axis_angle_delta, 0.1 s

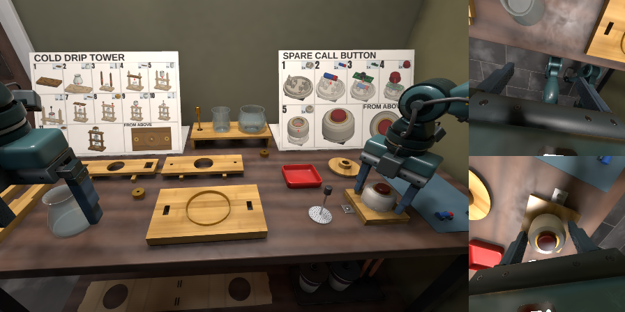R 438 -325 38, 0 0 -100, -82 -57 0, 72. L 330 240 132, 0 0 -100, 0 -100 0, 110. Base. Camera 118 -4 364, 83 -4 -56, -4 -100 0

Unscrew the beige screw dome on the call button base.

right position: 0.0 0.0 -0.1; rotation: 0.00 0.00 -1.00 26.0
left position: 0.0 0.0 0.0
base: 0.0 0.0 0.0
